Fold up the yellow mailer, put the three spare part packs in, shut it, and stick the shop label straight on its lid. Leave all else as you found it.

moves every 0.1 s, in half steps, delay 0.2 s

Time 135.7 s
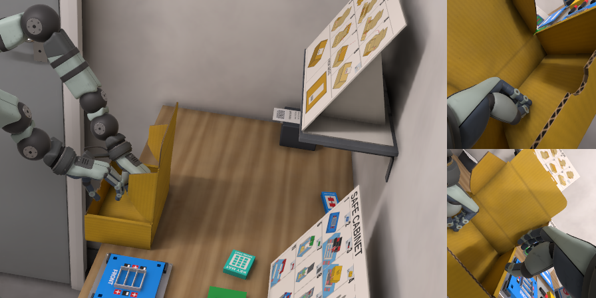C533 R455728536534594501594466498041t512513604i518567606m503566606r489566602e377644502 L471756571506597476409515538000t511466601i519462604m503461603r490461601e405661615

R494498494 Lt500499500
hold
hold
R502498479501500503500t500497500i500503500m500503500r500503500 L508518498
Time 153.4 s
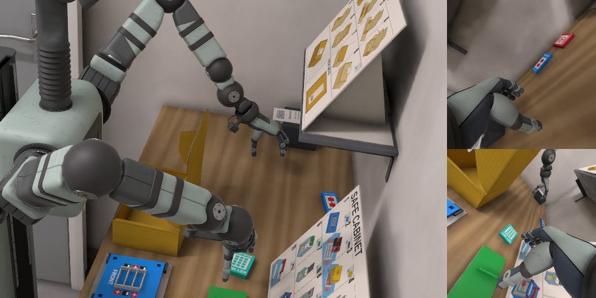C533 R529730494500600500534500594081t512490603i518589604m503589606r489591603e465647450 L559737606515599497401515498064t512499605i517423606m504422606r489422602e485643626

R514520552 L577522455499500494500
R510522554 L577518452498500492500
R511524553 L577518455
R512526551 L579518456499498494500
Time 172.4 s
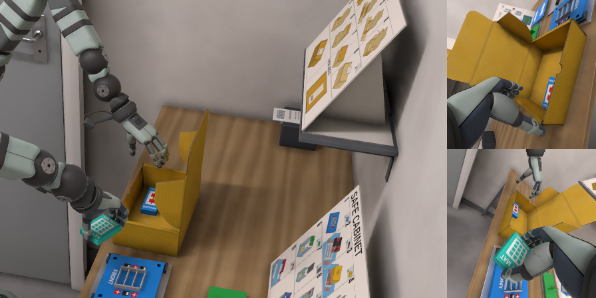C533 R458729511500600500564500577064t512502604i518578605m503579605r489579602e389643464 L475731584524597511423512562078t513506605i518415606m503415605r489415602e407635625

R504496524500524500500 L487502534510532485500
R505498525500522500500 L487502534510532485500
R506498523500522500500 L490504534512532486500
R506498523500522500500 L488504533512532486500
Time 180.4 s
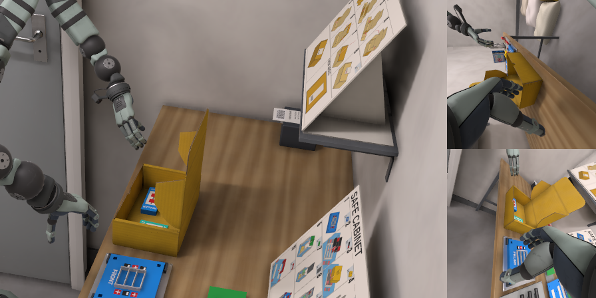C533 R442725501500600500575500567070t512498604i517581605m503581605r489581602e371643452 L468734612564577498503501600078t513506605i518415606m503415605r489415602e395646657

hold
hold
hold
hold
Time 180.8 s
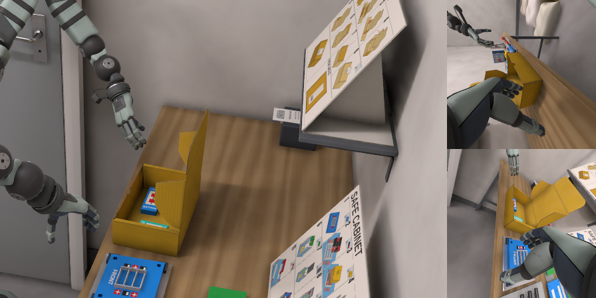C533 R443725501500600500575500567070t512498604i517581605m503581605r489581602e371643452 L468734612564577498503501600078t513506605i518415606m503415605r489415602e395646657

B505500500
B513500500
B521500501
L506502499502500501500 B530500501
L503502499 B537500501
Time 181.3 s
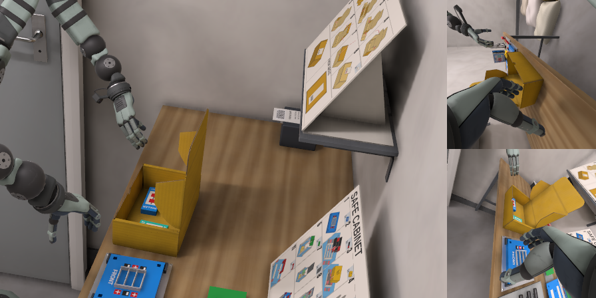C533 R446725500500600500575500567070t512498604i517581605m503581605r489581602e377643452 L471733611564576498503501600078t513506605i518415606m503415605r489415602e400646656

B544500501
B549500502
B553501502
B556501501
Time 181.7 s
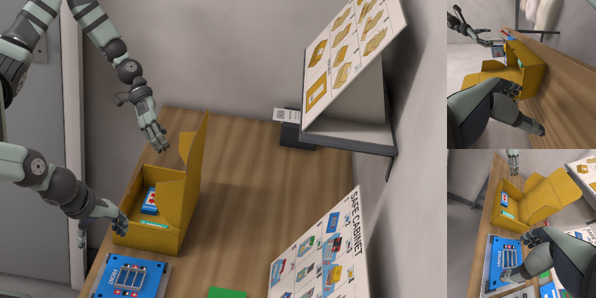C533 R466725498500600500574500567070t512498604i517581605m503581605r489581602e396643449 L491734609564577499502500600078t513506605i518415606m503415605r489415602e418646653

B558500501
B557500502
B556500502
B553500501
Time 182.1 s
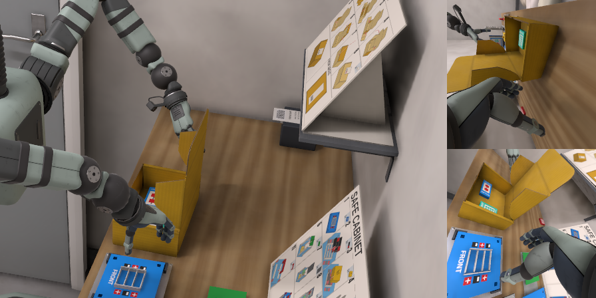C533 R489725496500600500574500567070t512498604i517581605m503581605r489581602e421643446 L513734607564577499502500600078t513506605i518415606m503415605r489415602e443646650

B549500501
B543500502
B537500502
B530500501
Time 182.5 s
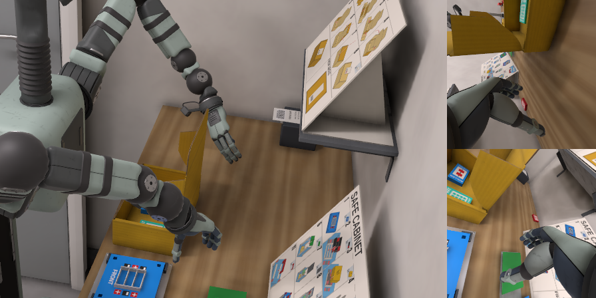C533 R513725493500600500574500568070t512498604i517581605m503581605r489581602e442643443 L537734604564577499501500600078t513506605i518415606m503415605r489415602e463646648

B521500500
B512500500
hold
hold
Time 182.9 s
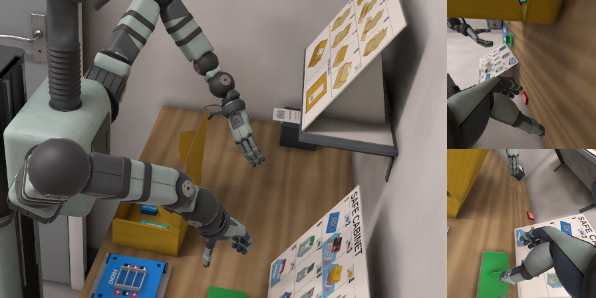C533 R523725492499600500574500568070t512498604i517581605m503581605r489581602e452643442 L547734603564577499501500600078t513506605i518415606m503415605r489415602e473646647

hold
hold
hold
hold
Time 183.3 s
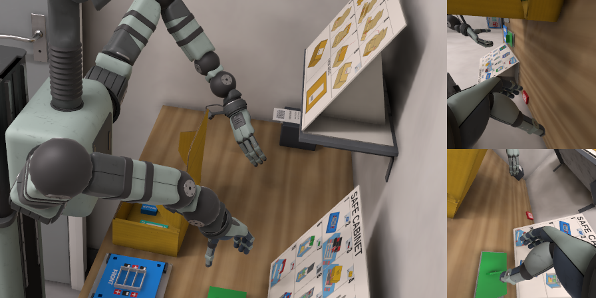C533 R523725492500600500574500568070t512498604i517581605m503581605r489581602e453643442 L546734603564577499501500600078t513506605i518415606m503415605r489415602e473646647

hold
hold
L535506475
L575516451
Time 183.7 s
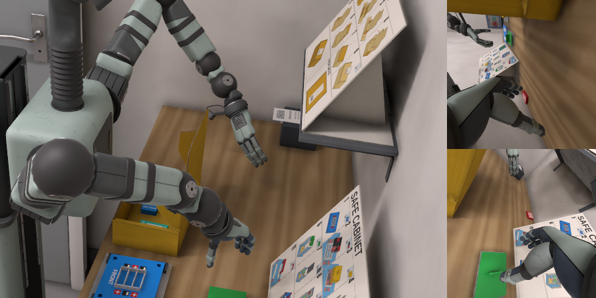C533 R523725492500600500573500568070t512498604i517581605m503581605r489581602e453643442 L547734603564577499501500600078t513506605i518415606m503415605r489415602e473646647

L589522441
L587520437500502500500
L582516434
L578514432
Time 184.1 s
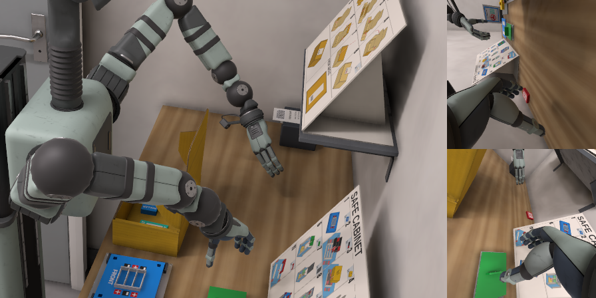C533 R524725492500600500574500568070t512498604i517581605m503581605r489581602e453643442 L562738593564577499501500600078t513506605i518415606m503415605r489415602e491652638

L576516428
L574518424
L573516418499502497500
L566514417
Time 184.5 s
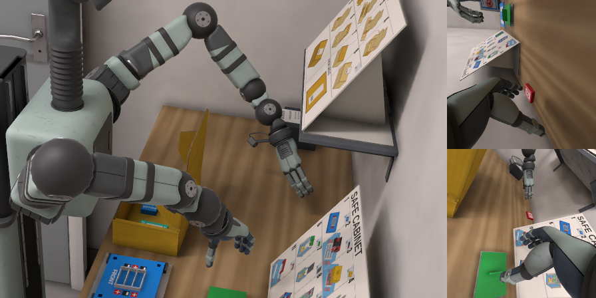C533 R523725492500600500574500568070t512498604i517581605m503581605r489581602e452643442 L580742577564577499502500600078t513506605i518415606m503415605r489415602e505659623

L559512414
L550510416
L531506446
hold
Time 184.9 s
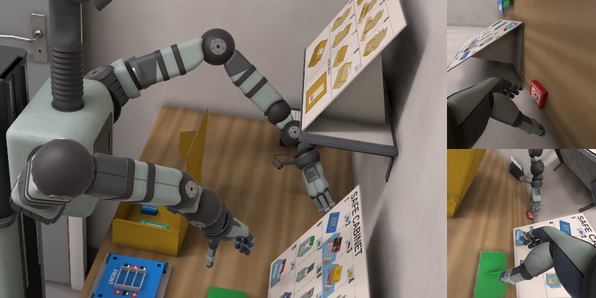C533 R523725491500600500574500568070t512498604i517581605m503581605r489581602e452643442 L596745556564577498503500600078t513506605i518415606m503415605r489415602e514669608

hold
hold
hold
hold
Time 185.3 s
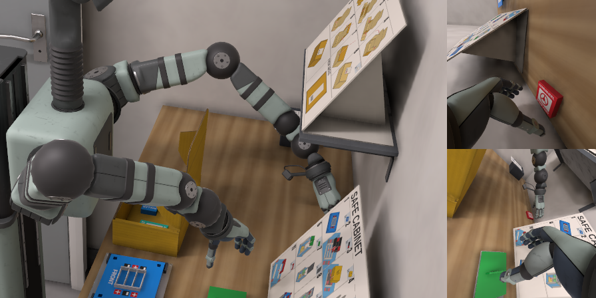C533 R523725492500600500573500568070t512498604i517581605m503581605r489581602e452643442 L597745554565576498503500600078t513506605i518415606m503415605r489415602e515671606

hold
L499500502
hold
hold
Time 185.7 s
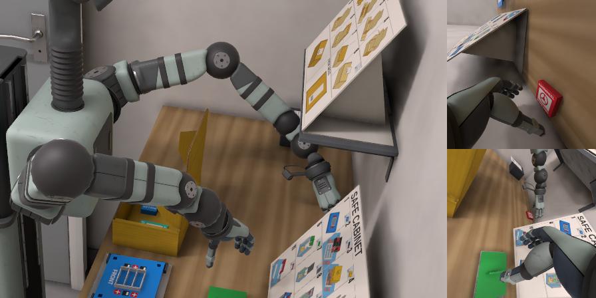C533 R523725491500600500574500568070t512498604i517581605m503581605r489581602e452643442 L598746554565576498503500600078t513506605i518415606m503415605r489415602e515671606

hold
L493522503500498500500
L491544503500494500500
L493540503
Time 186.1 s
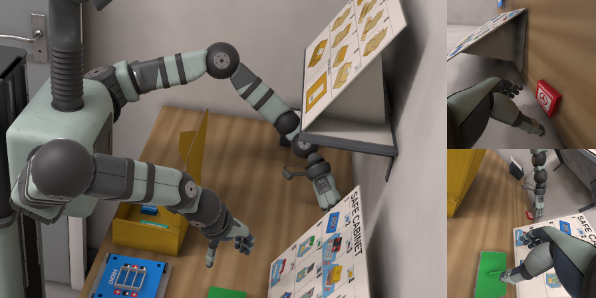C533 R523725491500600500574500568070t512498604i517581605m503581605r489581602e452643442 L597748555565576498503500600078t513506605i518415606m503415605r489415602e516672606

L496524502
L499516502
L497516501
L497510501
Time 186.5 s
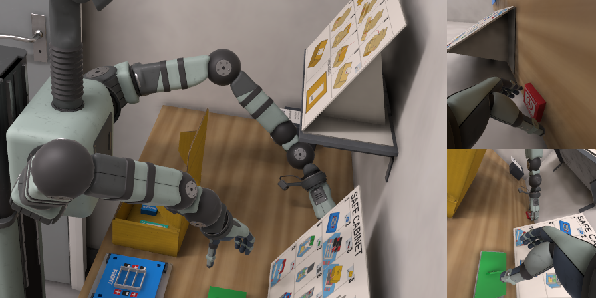C533 R523725491500600500574500568070t512498604i517581605m503581605r489581602e452643442 L597755555564576499501500600078t513506605i518415606m503415605r489415602e517676605

L499502502
hold
Lt500499500i500501500m500501500r500502500
Lt500496500i500504500m500505500r500506500
Lt500496500i500504500
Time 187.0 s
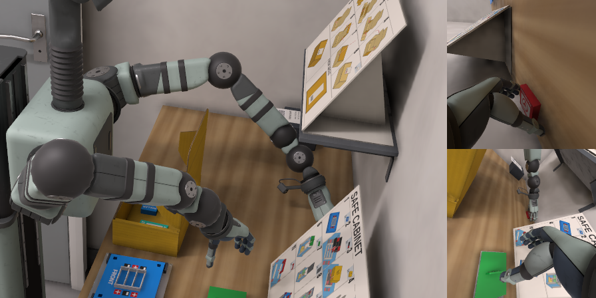C533 R523725491500600500574500568070t512498604i517581605m503581605r489581602e452643442 L597756555565576499501500600078t513506605i518415606m503415605r489415602e517677605

Lt500496500i500504500m500505500r500506500
Lt500496500i500504500m500505500r500506500
Lm500505500r500506500
Lt500496500i500504500m500505500r500506500
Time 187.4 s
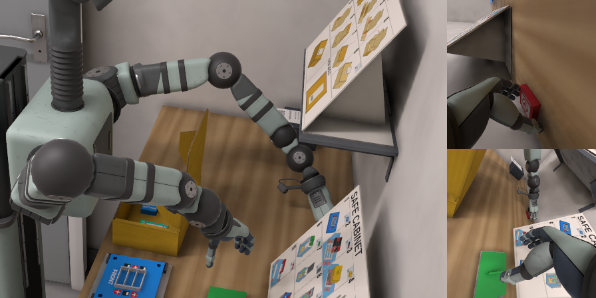C533 R523725491500600500574500568070t512498604i517581605m503581605r489581602e452643442 L597756555565576499501500600067t513501605i518421606m503421605r489423602e517677605

Li500503500m500505500r500505500
Lt500497500i500503500m500505500r500505500
Lt500497500i500504500m500505500r500505500
Lt500497500m500505500r500505500
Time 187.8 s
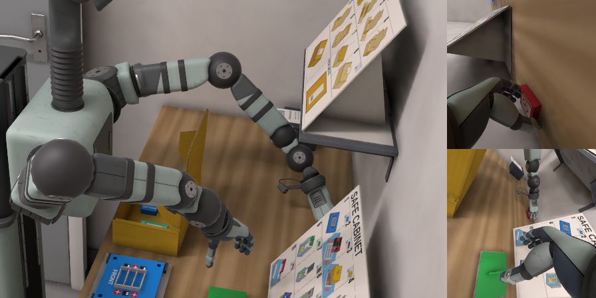C533 R523725491500600500574500568070t512498604i517581605m503581605r489581602e452643442 L597756555565576499501500600057t513497605i518425606m503428605r489430602e517677605

Lt500497500i500503500m500505500r500505500
Lt500502500i500504500m501500500r500505500
Li500504500r500505500
Li500504500m500499500r500505500
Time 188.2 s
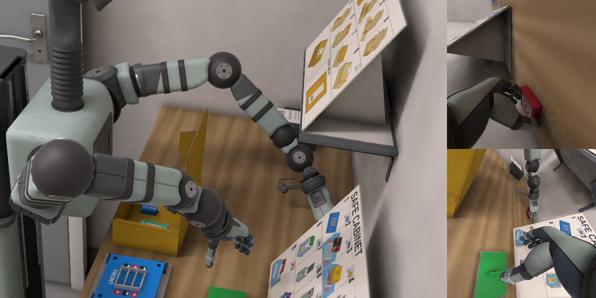C533 R523725491500600500574500568070t512498604i517581605m503581605r489581602e452643442 L597756555565576499501500600054t513496605i518429606m503430606r489436602e517677605

Lt500498500i500499500m500501500r500498500
Lt500489500i500502500m500504499
Lt501482499i500506499m500506499
L497496501t501482499i500509499
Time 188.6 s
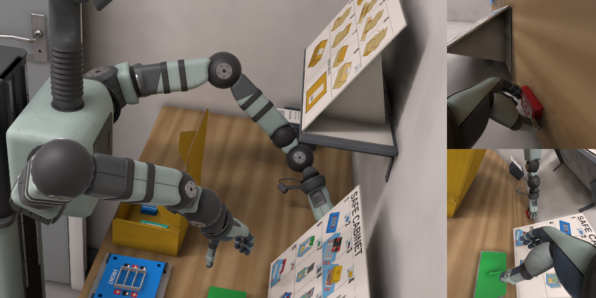C533 R523725491500600500574500568070t512498604i517581605m503581605r489581602e452643442 L597756555565576499501500600052t513495605i518430606m503431605r489436602e517677605

L497486501t501483499i500511499m500507499r500501500
L497476501i499512499m500508499r500503500e498492506
L497470501t501483498
L497472501i499512499
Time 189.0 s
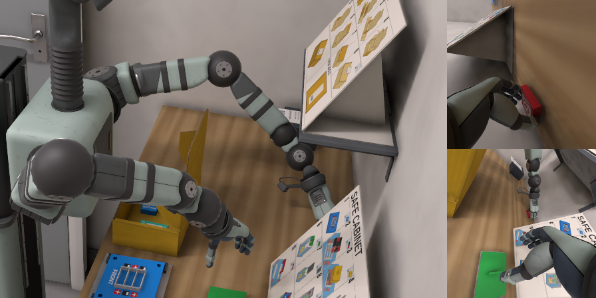C533 R523725491500600500574500568070t512498604i517581605m503581605r489581602e452643442 L597754555565576499501500600049t513493605i518430605m503433605r489436602e516675606

L499482502
hold
hold
L476486537
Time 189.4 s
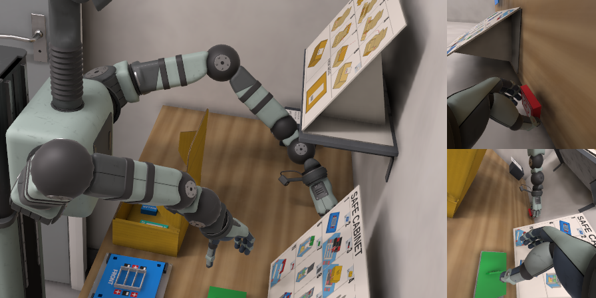C533 R523725491500600500574500568070t512498604i517581605m503581605r489581602e452643442 L597750555565576499501500600049t513493605i518430605m503433605r489438602e516673606

L452476574500502500500
L441470586
L437472581
L435472574500502500500
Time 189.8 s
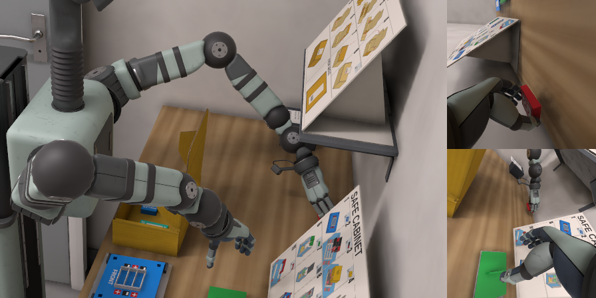C533 R523725491500600500573500568070t512498604i517581605m503581605r489581602e452643442 L588746567565576499501500600049t513493605i518430605m503433605r489438602e510664617

L430474571e448464569
L425474568500502500500
L421474566
L419474562500502500500
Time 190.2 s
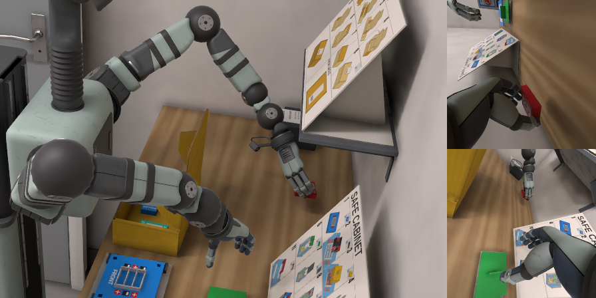C533 R523725492500600500573500568070t512498604i517581605m503581605r489581602e452643442 L571740585565576498503500600049t513493605i518430605m503433605r489438602e498655632

L417476558
L417476553501502503500
L419478547
L450488529500502500500
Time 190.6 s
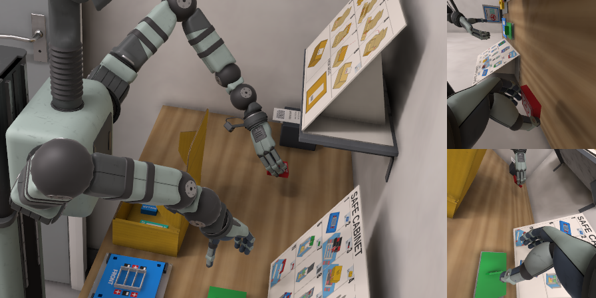C533 R523725492500600500573500568070t512498604i517581605m503581605r489581602e452643442 L553735597565576497504500600049t513493605i518430605m503433605r489438602e482649643

L482496510
hold
L501500498502500501500
hold
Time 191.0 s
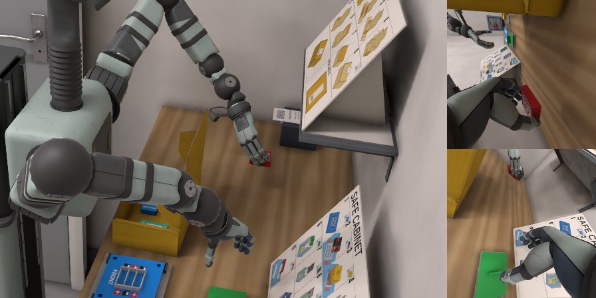C533 R523725492500600500574500568070t512498604i517581605m503581605r489581602e453643442 L549734600565576497504501600049t513493605i518430605m503433605r489438602e476647646

B494500500
B484501499
B472502498
Lt500483499m501506499 B461502498
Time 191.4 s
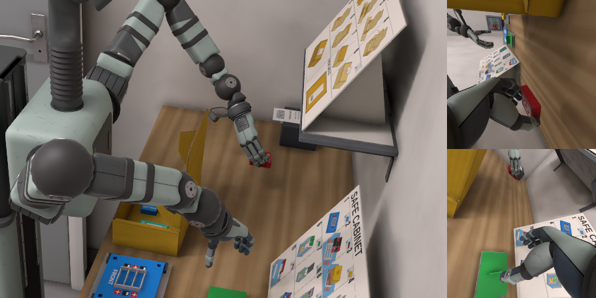C533 R521725492499600500574500568070t512498604i517581605m503581605r489581602e449643442 L547734600564577497505500600049t513493605i518430605m503433605r489438602e473647646

B452502498
B445502498
B440503497
B437503497
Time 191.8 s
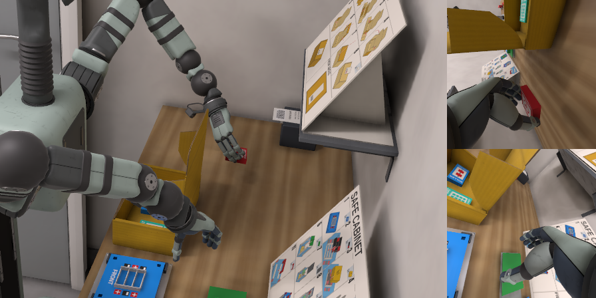C533 R500725495500600500574500567070t512498604i517581605m503581605r489581602e428643445 L526734603564576497505500600049t512493605i518430605m503433605r489438602e453647649

B436503497
B436503497
B439503497
B445503497
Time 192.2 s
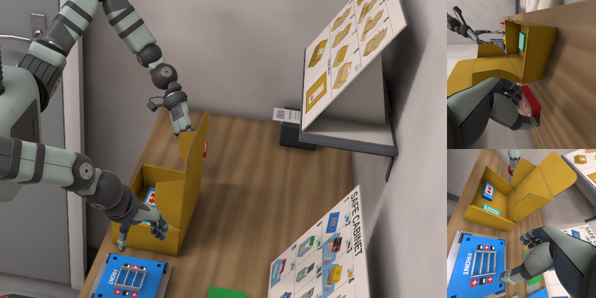C533 R471725499500600500575500567070t512498604i517581605m503581605r489581602e400643451 L499734607564576496506500600049t512493605i518430605m503433605r489438602e427647654

B452502498
B460502498
B471501498
B481501499
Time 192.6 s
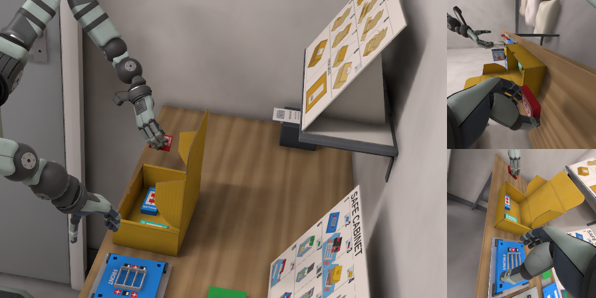C533 R450725503500600500575500566070t512498604i517581605m503581605r489581602e379643455 L478734610564576495507500600049t512493605i518430605m503433605r489438602e407647658

B492500500
L503500499
hold
hold
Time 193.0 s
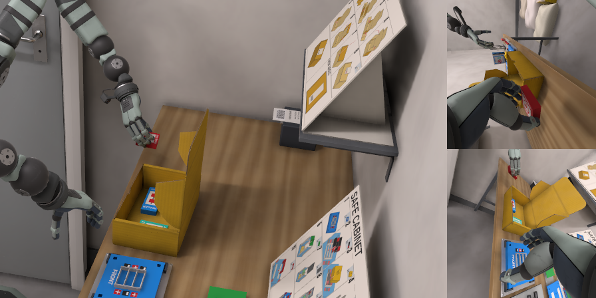C533 R445725504500600500575500566070t512498604i517581605m503581605r489581602e373643456 L473734611564576495507500600049t512493605i518430605m503433605r489438602e402647659

hold
hold
hold
hold
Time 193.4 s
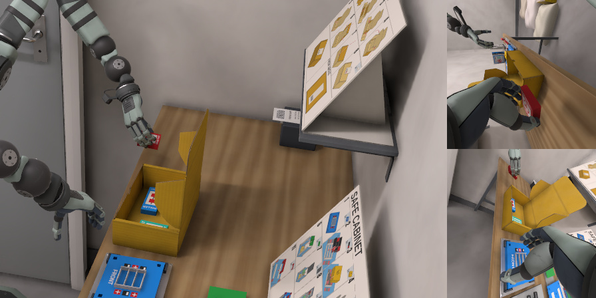C533 R445725503500600500575500566070t512498604i517581605m503581605r489581602e373643455 L474734611564576495507500600049t512493605i518430605m503433605r489438602e402647659

hold
hold
L496486462500504500500
L497476424500510500500
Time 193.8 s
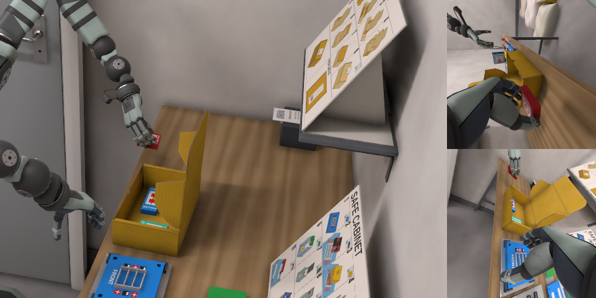C533 R445725503500600500575500566070t512498604i517581605m503581605r489581602e373643455 L474734611564576495507500600049t512493605i518430605m503433605r489438602e402647659

L499472411500512500500t502483498i498512499
L499474411500510500500
L498484412
L500498419500502500500
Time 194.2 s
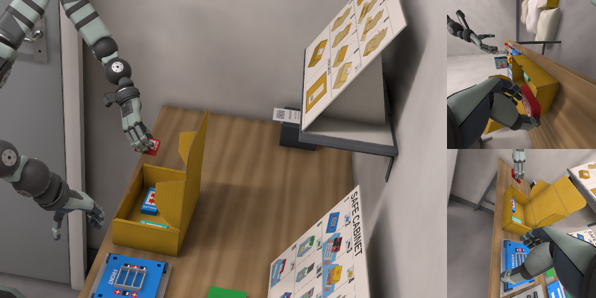C533 R445725503500600500575500566070t512498604i517581605m503581605r489581602e373643456 L474729593564577491514500599049t513493605i517430606m503433605r489438602e407642650

L512506424
L526514428
L539522437
L551526447
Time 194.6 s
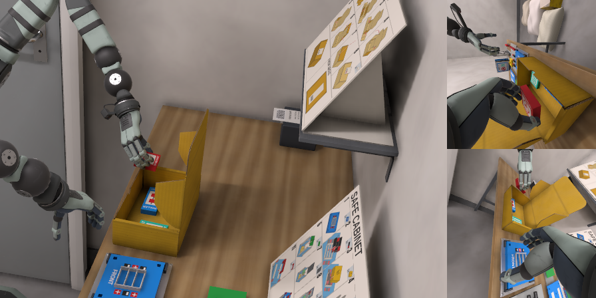C533 R445725503500600500575500566070t512498604i517581605m503581605r489581602e373643456 L477730575563577490515500599049t514493605i517430606m503433605r489438602e416642637

L561530461
L561534476
L542544494t500483499
L519556508
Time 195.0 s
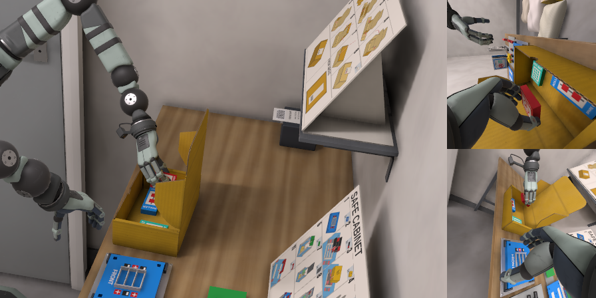C533 R445725503500600500575500566070t512498604i517581605m503581605r489581602e373643455 L490737566563577490515500599049t514493605i517430606m503433605r489438602e427650627

L507562514
L506558513
L503542509
L499526504
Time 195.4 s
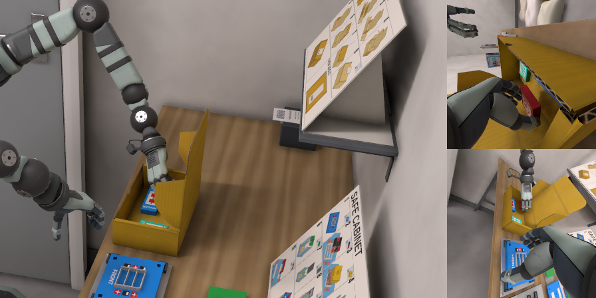C533 R445725503500600500575500566070t512498604i517581605m503581605r489581602e373643455 L494750568563577490516500599049t513493605i517430606m503433605r489438602e434660626

L499520502e509520504
L498516499t499483498i500512498
L497510501
hold
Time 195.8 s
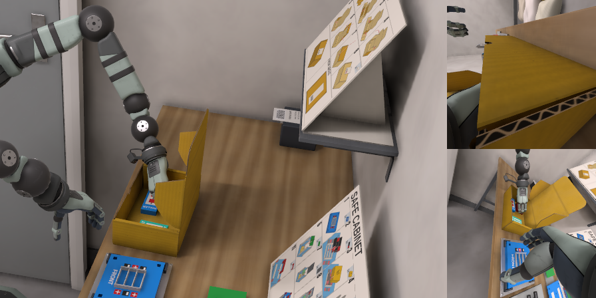C533 R445725503500600500575500566070t512498604i517581605m503581605r489581602e373643455 L494755568564576490516500599049t513494605i517431605m503433605r489438602e436664627

hold
Lt501486499i499508499m501504499
Lt500495500i500503500m500501500
Lt500501500i500499500m500499500
Lr500499500
Lt500501500i500499500m500499500r500498500
Lt500501500m500498500
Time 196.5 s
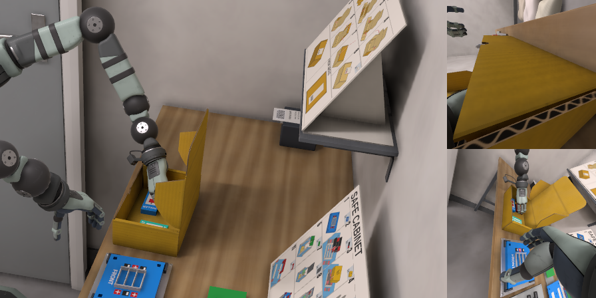C533 R445725503500600500575500566070t512498604i517581605m503581605r489581602e373643455 L494756568564576490516501599052t512496604i518429605m503433605r489437602e436664627

Lt500503500i500497500m500496501r500496500
Lt500506500i500492500m501489501r500491500
Lt501506500i500491500m501484500r500487500
Lt501504500i500494500r500487500
Lt501500500i500497500m500496500r500491500
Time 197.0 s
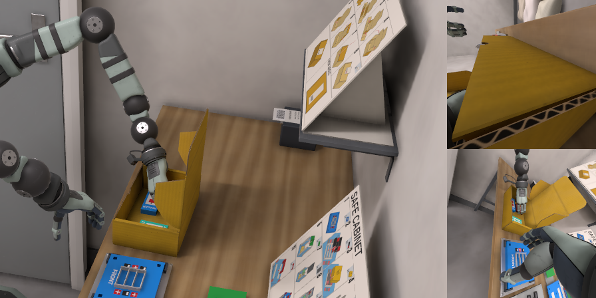C533 R445725503500600500575500566070t512498604i517581605m503581605r489581602e373643455 L494756568563577490516500599062t512500605i518424605m503426606r489431602e436664627

Lm500501500
L500496500
L500484500i500501500m500502500
L497472501
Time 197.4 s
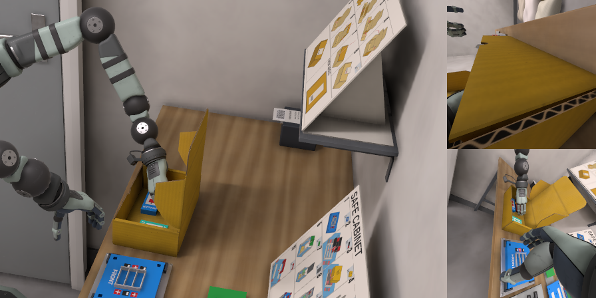C533 R445725503500600500575500566070t512498604i517581605m503581605r489581602e373643455 L494756568563577490516500599070t513501605i518420605m503419605r489420602e436664627

L497468501
L496462499
L479438496
L457416493
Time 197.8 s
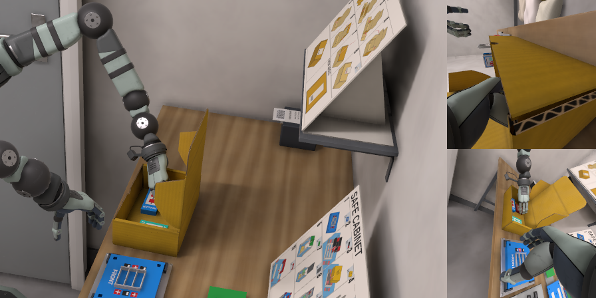C533 R445725503500600500575500566070t512498604i517581605m503581605r489581602e373643455 L494750568564577490516500599068t513501605i518421605m503420605r489420602e434659627

L435414498
L427428505
L452458507
L483486503
